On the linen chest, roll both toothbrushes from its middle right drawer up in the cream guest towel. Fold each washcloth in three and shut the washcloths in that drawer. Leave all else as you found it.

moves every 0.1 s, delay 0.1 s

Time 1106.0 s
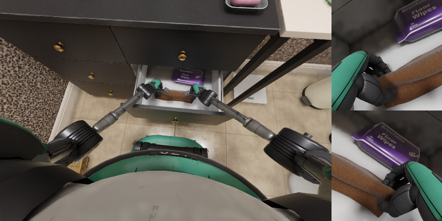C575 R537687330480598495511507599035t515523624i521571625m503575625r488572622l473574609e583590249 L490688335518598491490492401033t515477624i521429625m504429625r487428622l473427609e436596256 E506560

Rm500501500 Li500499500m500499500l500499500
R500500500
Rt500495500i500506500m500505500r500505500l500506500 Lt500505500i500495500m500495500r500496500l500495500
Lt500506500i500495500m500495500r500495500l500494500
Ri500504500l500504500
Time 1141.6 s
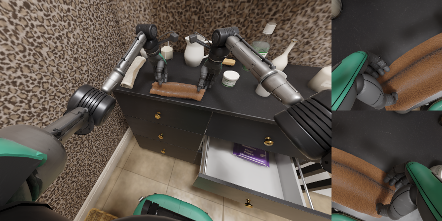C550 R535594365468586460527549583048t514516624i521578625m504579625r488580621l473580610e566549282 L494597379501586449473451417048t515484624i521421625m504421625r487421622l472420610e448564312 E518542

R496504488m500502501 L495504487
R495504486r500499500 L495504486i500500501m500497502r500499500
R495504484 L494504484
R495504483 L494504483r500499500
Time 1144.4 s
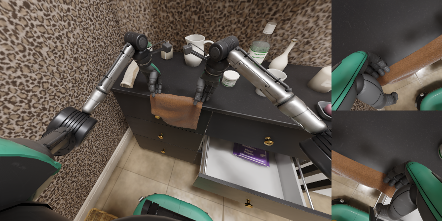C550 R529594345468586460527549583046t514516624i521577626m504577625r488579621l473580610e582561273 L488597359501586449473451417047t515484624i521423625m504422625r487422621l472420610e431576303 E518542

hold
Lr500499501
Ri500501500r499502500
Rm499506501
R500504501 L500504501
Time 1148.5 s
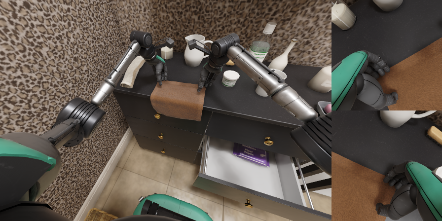C550 R536596368474594480530527592047t514516624i521577625m504578625r487578622l473580610e577556278 L495598382509595469470473408047t515484624i521422625m504422626r487422622l472420610e439572308 E518542

Lr501500499
Rr500501500
Rm499504501
hold
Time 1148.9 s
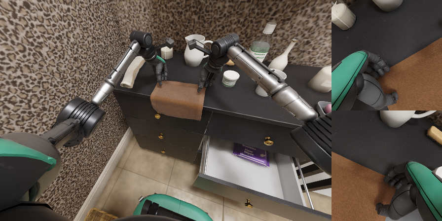C550 R536596368474594480530527592047t514516624i521577625m504578625r487578622l473580610e577556278 L495598382509595469470473408047t515484624i521422625m504422625r488422621l472420610e439572308 E518542

Lr499500501
hold
Rm500503501
hold
R501504501500500500500 L500504501m500495501
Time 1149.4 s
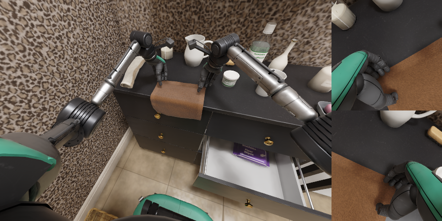C550 R536596368473594480530527592047t514516624i521577625m504578625r487578622l473580610e577556278 L495598382510595469470473408047t515484624i521422625m504422625r487422622l472420610e439572308 E518542

R501504503 L500504503500500500500
R502504505501500500500 L501505505
R503504508502500499500 L502505508501500499500r500499500
R504504510503501499500 L503505510502500499500
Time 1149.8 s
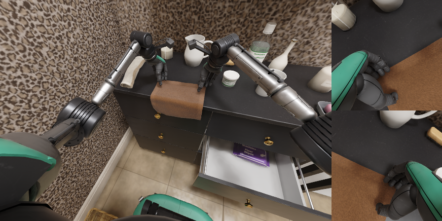C550 R537596369474595481529526592046t514516624i521577625m504577625r487578621l473580610e576556278 L495598383510595470470474408047t515484624i521422625m504423625r487423622l472420610e439571308 E518542

R505504512504501499500m500505501r501501500 L504505512503500498500
R505504513504500499500 L504505513504500498500r500498500
R505504513504500499500 L504505514504500498500
R504504513504500499500 L504505514504500499500m499494501
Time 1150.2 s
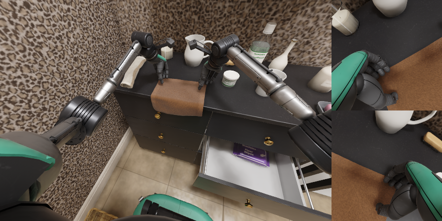C550 R538596374475596487531521593046t514516624i521577625m504577625r488578621l473580610e575556278 L497599388512596475469479407047t515484624i521422625m504423625r487423622l472420610e441571309 E518542

R505504514504500499500r499501500 L504504514504500499500
R505504514504500499500 L504504514504500498500
R505504513504500499500 L504505514504499498500
R505504513505500499500r500501501 L504505514504499498500m500495501
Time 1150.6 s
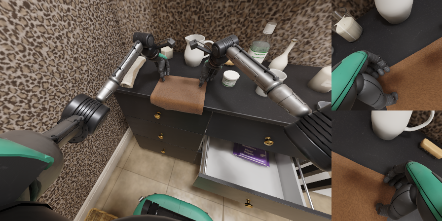C550 R540597379476597492531515594047t514516624i521577625m504578625r488578621l473580610e573554279 L498599394514597481469486406047t515484624i521422625m504421625r487421621l472420610e443570309 E518542

R505503513505500499500r500501501 L504504513504500498500
R505503513504500499500m499504501 L504504514503500499500
R505503513504500498500 L504504514503500499500m500496501
R505503513504500498500 L504504513504500498500m500497502
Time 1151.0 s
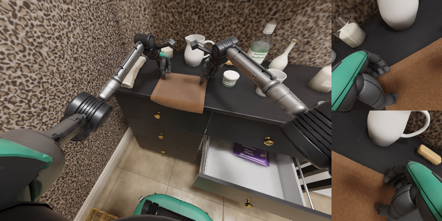C550 R542597385478598499531508595047t514516624i521577625m504579626r488579622l473580610e571554280 L500599399517598486469492405048t515484624i521422625m504420625r487421621l472420610e445568310 E518542

R505503512504500499500m500502501 L503504512504500498500
R503503510504500500500 L503504510503500499500m500498501
R503503508r500500499 L502504507502500499500m500498501
R502503505501501499500m500501500r500499499 L502504505
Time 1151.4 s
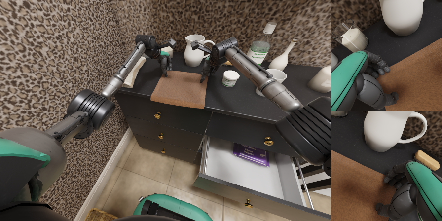C550 R543597389479598504531502595048t514516624i521577625m504580626r488579622l473580610e568552281 L502600404519598492469498405048t515484624i521422625m504421626r487421622l472420610e447567311 E518542

Rm500501500
R500502501500500500500m500501500 Lm500498501
Rm500501500
hold
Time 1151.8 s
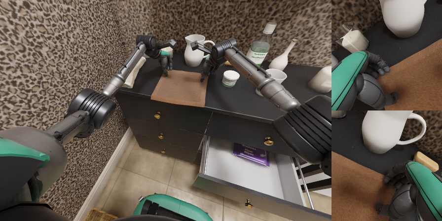C550 R544598391480598506531501595047t514516624i521577625m504579625r488578621l473580610e567552282 L502600405519598493469499405047t515484624i521422625m504422626r487421622l472420610e448567311 E518542

R500500501500500500500 L500502500
R500496501 L499498500m499498500r500501500
R500490500m500500501 L499492500500500500500
R500483500501500500500 L500484500
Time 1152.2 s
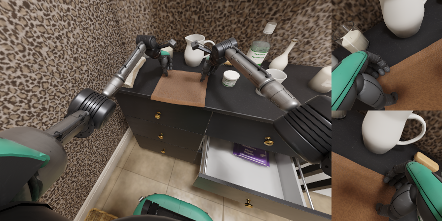C551 R544597391480598506531501595047t514516624i521577625m504579625r488578621l473580610e567552281 L502599405519598493469499405047t515484624i521422625m504421626r487421622l472420610e448567311 E518542

R499481498502500500500m500499499e511495499 L500480498502500499500m500501500
R498483494504500499500m500499499 L498482494504500499500
R497486489505499498500 L495486489505500498500m501502500
R494489483506499498500 L492488484506501498500
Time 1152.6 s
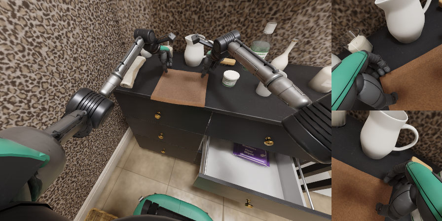C551 R544590390481598509531497595047t514516624i521577625m504578625r488578621l473580610e572551280 L502593404520598496469502405047t515484624i521422625m503421626r487422622l472420610e446567311 E518542

R491491477507499498500 L490490478507501498500
R489492471507499498500 L489491472507501497500
R489493467507498498500 L488492468507501497500
R489495466507498498500 L487495467507501498500e467517476
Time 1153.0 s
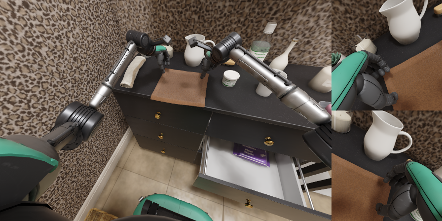C551 R541585381484597519530486594047t514516624i521577625m504578625r488578621l473580610e583557274 L498588396524597505468513406047t515484624i521422625m504422626r487422622l472420610e435575304 E518542

R489498468507499498500 L487497468507501498500e468514475
R489500470507499498500 L488499470507501497500e471513473
R489501471507499497500 L490500471508501497500e474512472
R490503470507499497500 L490502471508501498500
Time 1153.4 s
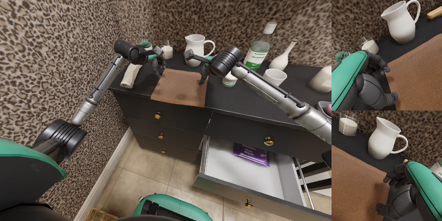C551 R537584368487595530528475592047t514516624i521577625m504578625r488578621l473580610e592562267 L493586383527595516468524408047t515484624i521422625m504422626r487422622l472420610e422582294 E518542

R490504469508499497500e512510484 L490504470508501498500
R490505469508499497500e511509484 L490505469509501497500
R490506471508499497500e509510485 L491506470509501497500
R490508473508499497500e507511486 L492507472508501497500
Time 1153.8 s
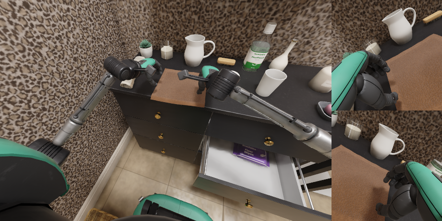C551 R533585356491591541526462589047t514516624i521577625m504578625r488578621l473580610e597567260 L489588371531591527468537413047t515484624i521422625m504422626r487422622l472420610e412586280 E518542

R491508476508499497500 L493508476508501498500
R494507480508499497500 L494507481509501498500
R495508484508499497500i500501500l500501500 L495508484509501498500t500501500r500499500l500499500
R496510487509499497500 L496510486509501497500
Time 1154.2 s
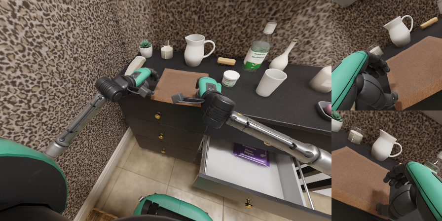C551 R530587347494585552523451584047t514516624i521577625m504578625r488578621l473580610e599571254 L486590361535585538469549419047t515484624i521422625m504422626r487422622l472420610e405588265 E518542

R496511488509499497500t501499500r500501500 L496511488509500497500m500499500
R496512489509499497500 L496512490509500497500
R497512491509500497500 L497513492508501497500
R498512493508500497500 L498513494507501498500
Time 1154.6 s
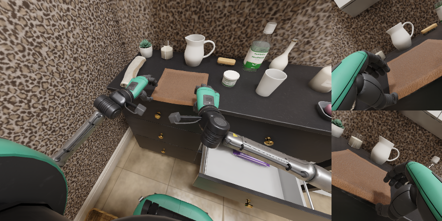C551 R528591342497578562520439577048t515515624i521578625m504578625r488579621l473581610e600575249 L484594357539578549471561426048t515484624i521422625m504422626r487421622l472419610e405591252 E518542

R498511495506499498500m500501500l500501500 L498511496507500498500i500499500
R499508498504499499500 L499508497505500499500
R500506499503500499500 L500506498503500499500
hold
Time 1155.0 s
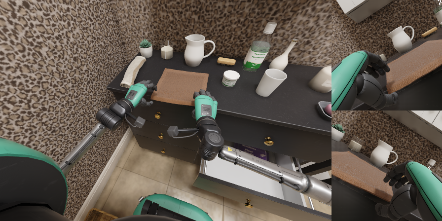C551 R528595340499572569518432571048t515515624i521578625m504579625r488579621l473581610e599578246 L484598355541572556472568432048t515485624i521422625m504421626r487421622l472419610e406592245 E518542

hold
hold
R501497502499500500500e502495504 L501497502499500500500
R502494504497500501500 L502493504497500501500
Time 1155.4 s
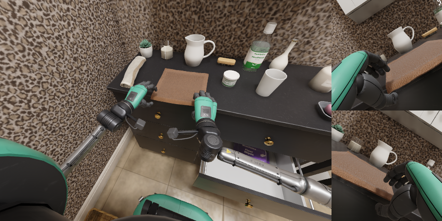C551 R528596340500571571518431570048t515515624i521578625m504579625r488579621l473581610e599579246 L484599355541571557473569433048t515485624i521421625m504421626r487421622l472419610e407593244 E518542

R503490507495500502500 L503489507495500502500
R503487510493500502500m500499500l500499500 L504487510494500502500
R505484513492501502500 L505485513492499502500
R506484515491501503500 L505484514491499503500
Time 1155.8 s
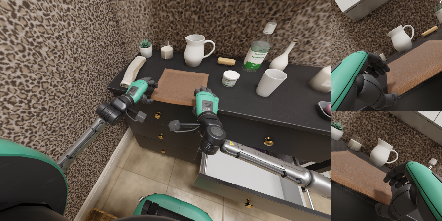C551 R529593343498575566519436574048t515515624i521578625m504579625r488579621l473581610e600576249 L485595357540575552471565429048t515485624i521421625m504421626r487421622l472419610e406592251 E518542

R506485517491501503500 L506485516491499503500
R506487517491501503500t500501500r500499500 L506487516491499503500i500501500m500501500r500501500
R506490518491501503500i500499500 L506490517490499503500
R507492518491501503500i500500501e498487513 L506492518490500503500t500499500l500501500
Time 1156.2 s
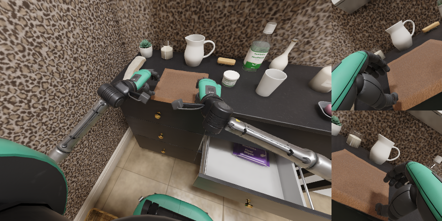C551 R531587349496583555522447582048t515515624i521578625m504578625r488579621l473581610e599572254 L487590363536583543470554421048t515485624i521421625m504421626r487421622l472419610e407590265 E518542

R507495519491501503500t500505500i500498500m500499500 L507495519491500503500
R508498521491501503500t500501500i500499500r500499500 L508498521491499503500m500501500r500501500
R509500524490501503500t500504500i500498500m500499500l500499500 L509500523491499503500t500499500i500501500
R510500527491501503500t500499500i500500501m500501500 L509500526491499503500l500501500
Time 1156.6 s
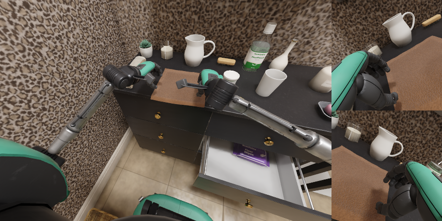C551 R534586357493590544525459588044t515518624i521577625m504577625r488578621l473581610e597567259 L490589371532590531468540414047t515484624i521422625m504422626r487422622l472420610e412587279 E518542

R510501529491501503500i500499500m500499500l500499500 L509501528491499503500t500495500i500503500m500502500
R511502530491501503500t500499500m500501500r500499500 L510502529491499503500t500499500i500501500m500501500r500501500
R511503530491501503500m500498500l500499500e486486518 L510503529491499503500i500501500l500501500
R511504528491502503500r500498500 L510505527491499503500t500501500m500501500r500501500
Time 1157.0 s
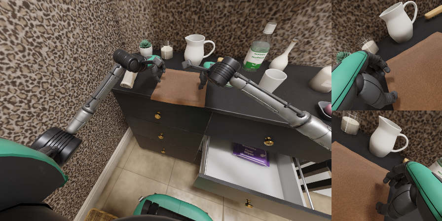C551 R537587368489595530527473592044t515518624i521576625m504577625r488577621l473580610e592563266 L494590382527595518467527409042t515481624i521424625m504424626r488423622l472421610e421583292 E518542

R509505526492502502500t500504500i500498500m500499500l500498500 L509506525491499503500
R508505523492501502500t500501500i500499500m500499500l500500499 L508506522491499503500t500499500i500501500r500501500l500501500
R507507518492501502500t500503500i500498500l500499500 L505507517492499503500
R505508512492501503500t500499500i500501500 L504509512493499503500
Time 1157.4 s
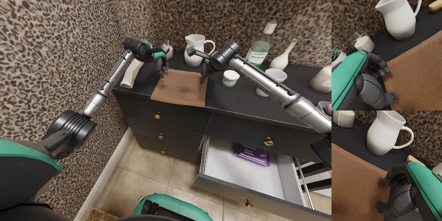C551 R541589378485597518529487595040t515520624i521574625m504576625r488576621l473578609e585558273 L498592392522597505467512406043t515482624i521424625m504425626r488424622l472422610e432577302 E518542

R503513507l500499500 L503513507496499502500
R501516503i500501500 L502516503
R501517501 L500517501
R500512500 L500513500
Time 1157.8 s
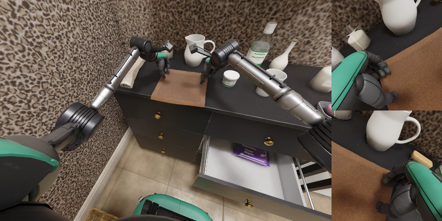C551 R542595382483598510530496595041t515519624i521575625m504575625r488576621l473577609e580557276 L499598395519598498468505405042t515481624i521425625m504425626r488424622l472422609e437575305 E518542

R500507500 L500507500
hold
hold
Rt499502500i500497500m500498500r500498500l500497500 Lt500498500i500503500m500503500r500503500l500502500
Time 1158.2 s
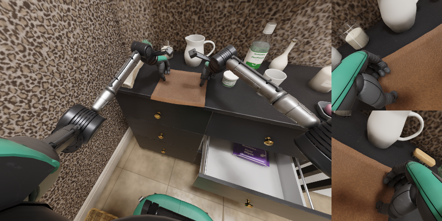C550 R542598382483598511530495595041t515519624i521575625m504575625r488576621l473577609e579558276 L499600396520598499468505405041t515481624i521425625m504425626r488424622l472422610e437576305 E518542

Rt500504500i500498500m500499500r500495500l500495500 Lt500496500m500502500r500507500l500507500
Rt500512498i500494499m500497500 Lt500488498i500506499m500504499
Rt501520495i500490498m500495499r500496500l500497500 Lt501481496i500509498m500505498r500505500l500505500
Rt501521495i500489498m500493499r500496500l500497500 Lt501481495i500509498m500506498r500503500l500503500
Rt501517495i500490498m500493499r500496500l500496500 Lt501486496i500508498m500506499r500503500l500503500
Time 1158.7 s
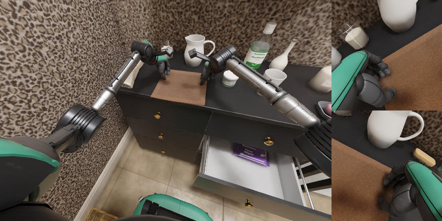C550 R542598382483598511530495595025t516530622i521568624m504572624r488571621l473572609e579559276 L499600396519598499468505405026t516471623i521432624m504429625r488431622l472429610e437576305 E518542

Rt501511496i500492498m500493499r500495500l500495500 Lt501490498i500507499m500506500r500504500l500504500
R500501499t500506499r500495500l500495500 Lt500494499m500505500r500504500l500504500
Rt500506499i500494499m500495500r500496500l500496500 Lt500492498i500506499m500506499r500505500l500504500
Rt500507498i499493499m500495500r500496500l500497500 Lt500492497i500507498m500506499r500505500l500505500
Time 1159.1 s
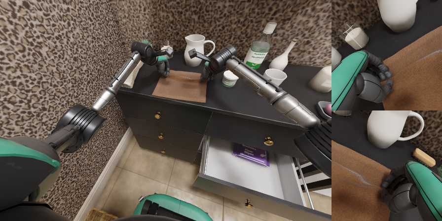C551 R542598382483598511530495595005t517544619i521561623m504566624r488565621l473567609e579559275 L499600396519598499468506405005t517458620i521440623m504436624r488435621l472433610e437576304 E518542

Rt501510496i499490498m500493499r500497500l500497500 Lt500490496i499508498m500505499
Rt501512495i499489497m500493498r500496500l500497500 Lt500488495i499510497m500505499r500503500l501503500
R500502499500500500500t501514494i500488496m500493498l500497500 Lt501486494i499511497m500504499l501502500
Rt501515493i500487495m500493498r500497500l500497500 L499501500500500500500t501484493i500513496m500505499r500502501l500502500
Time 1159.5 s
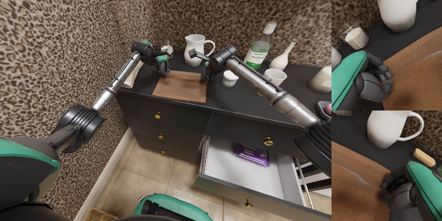C551 R542598382483598511530494595002t517544620i520561624m504563624r488561621l473563609e579558275 L499600396519598499468506405002t517457620i521440624m504441623r488440621l472438610e437576304 E518542

Rt501516493i500486495r500497500 Lt502483492i500514496m500505499r500502501l500502500
R500502500500500499500t501516492i499485495m501493498l500498500 Lt502482492m500505499r500503500l500503500
Rt501517492m501493498 L499502499500500500500t501481491i499515494m500505498
R500502500500500500500m501493498r500498500l500498500 Lt501480491i499516494m500506498r500503500l500503500
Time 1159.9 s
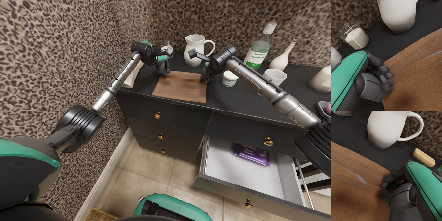C551 R542598382484598512530494595001t517545620i521561625m504561624r488558621l473560609e580559275 L499600396520598500468506405000t517457621i521441625m504443623r488443622l472441610e437576304 E518542

Ri500484494m500493497 L499502500
Rt501518491m500492497
Rr500499500l500499500 Lt501480490i498517494m500506498r500502500l500501500
hold
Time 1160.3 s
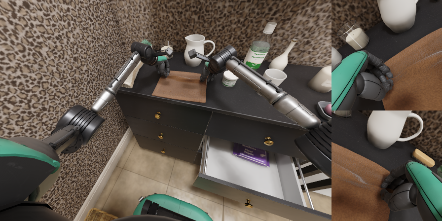C550 R542598382484598512530493595001t518545620i522561625m504560624r488556621l473558609e580559275 L499600396520598500468507406000t517456621i522441625m504444624r488446622l472444610e437576304 E518542

Ri498483494r500499500 Lt501479490m501507498l500501500
Li499518493l500501500
Rt501519491 Lt502478489r500501500l500501500
R500502499r500499500l500499500 Li498518493m500507497r500502500l500501500
R501500499 L499500500t501477489l500501500
R501497499i500482493m501492497 L499497500499500500500
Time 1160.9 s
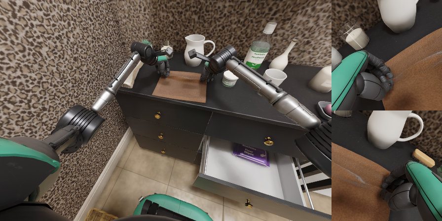C551 R542597382484598512530493595000t517545621i520561626m504560624r488555622l473557609e580559275 L499600396520598500468507406000t517457622i522442625m504445624r488448622l472446610e437576304 E518542

R502492499498501501500r500499500 L498492500498499500500i498518493m501507497
R501487498497501501500t501520490 L497487500498499500500l500501500
R500484497m500491497r500499500l500499500 L498483500498500501500m501508497
R499482497498500501500 L499482498498500501500
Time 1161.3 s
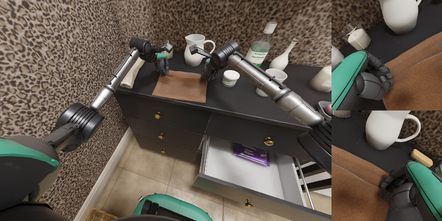C551 R542594381483598509531496595000t518545621i522560626m504560625r488554622l473556609e580557275 L498596396520598498469504405000t516457622i521441626m504444624r488449622l472447610e437575305 E518542

R500481496e504490502 L499482497498500500500i499519492r500501500
R499482495498500501500i498482493r500499500 L499482496498500500500t502476488
R498483494 L498482494498500500500
R498482493498500501500 L497482493498500500500
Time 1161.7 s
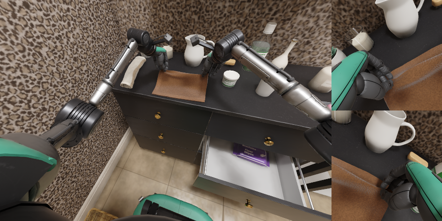C551 R542587379482598507531499595000t518545621i522560626m504559625r488553622l473556609e581554276 L498589394519598495468501405000t517457622i521441626m504445625r488449622l472447610e437572307 E518542

R498482493t501521490 L497482492498500500500
R497483492498500501500 L498482491498500500500
R497483492i498481493m501491496l500499500 L497483491498500500500
R497482492498500501500 L497483491498500500500
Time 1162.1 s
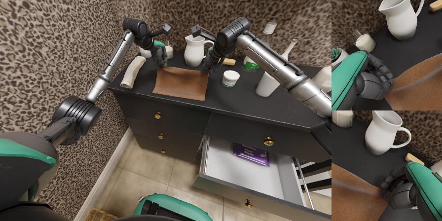C551 R541580376480598505531501595000t518545621i522561626m504559626r488553622l473555609e583552276 L497582391519598493469499405000t517457622i521441626m504445625r488450622l472447610e436570308 E518542

R497483492498500501500t501521489r500499500 L497484491498500501500
R497484491498500501500t500522489 L497484491498500501500
R498484491498500501500m500490496 L497484491498500500500
R498484491498500501500 L497484491498500500500
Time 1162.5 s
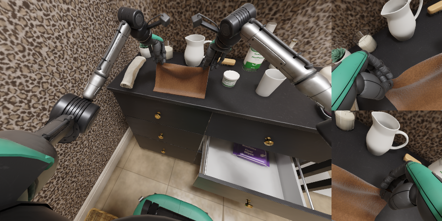C551 R540573373479598503531504595000t519545622i523560626m504559626r488552622l473555609e584550276 L495575387518598490469496405000t517457622i521442626m504445625r488450622l472447610e435568309 E518542

R497484491498500501500i497481492l500499500 L497484491498500501500
R496484491498500501500 L497484490498500501500
R496484491498500501500i497480492e503491501 L497484490498500500500
R497484490498500500500 L497484490498500500500e496493503
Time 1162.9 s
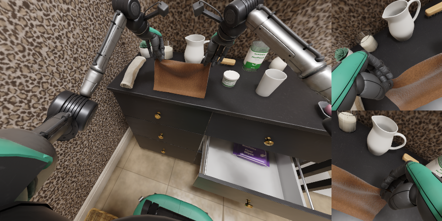C551 R538566369478597501531507595000t518545622i522560626m504558626r488552622l473554609e585548276 L494569383518598488469494405000t516457622i521442626m504445625r488450622l472447610e435566310 E518542

R497485490498500500500 L497484490498500501500
R496485489498500501500 L497485489498500501500
R496485489498500501500 L497485488497500501500
R497485489498500501500 L496485489
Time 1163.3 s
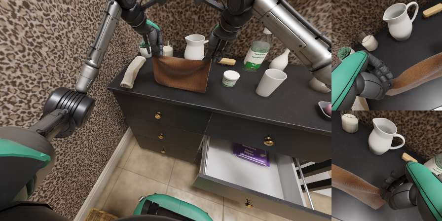C551 R537560364477597498531509595000t517544622i520560626m504558626r488552622l473554609e586545276 L493563379517597485469491405000t516457622i521442626m504445625r488450622l472447610e433564311 E518542

R496485489498500501500 L496485489498501500500l500501500
R496486488498500500500 L496486488498501500500
R496487489498500500500 L497488489498500501500
R497489491498500500500 L497489490498500501500
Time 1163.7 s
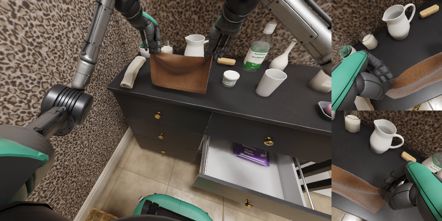C551 R535554359477597496531512594000t517544622i520560626m504558626r488552622l473554609e586543276 L491557374516597482469488406000t516457622i521442626m504445625r488450622l472448610e433562311 E518542

R498491493 L498492492
R498494495499499501500 L498494495499500500500e495494501
R499497497 L499496497e494495501
R500499499499500500500
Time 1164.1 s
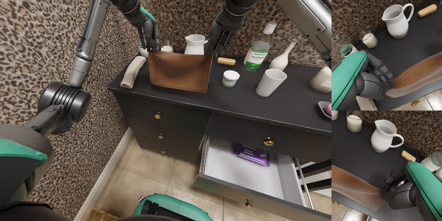C551 R534551357476597494530514594000t517544622i520560626m504558626r488552622l473554609e586541277 L490554371515597481469486406000t516457622i521442626m504445625r488450622l472448610e432560312 E518542

hold
R500499500
L500500500
hold
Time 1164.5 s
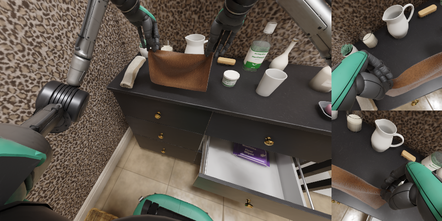C551 R535551357476597493531514594000t517544622i520560626m504558626r488552622l473554609e586541277 L490553371515597481469486406000t516457622i521442626m504445625r488450622l472448610e431559312 E518542

R499499499
hold
hold
L500500499
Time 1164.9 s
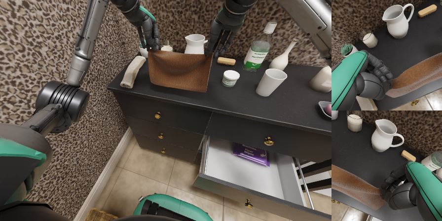C551 R534551356476597493531514594000t517544622i520560626m504558626r488552622l473554609e586541277 L490553371516597481469486406000t516457622i521442626m504445625r488450622l472448610e431560312 E518542

hold
hold
hold
hold
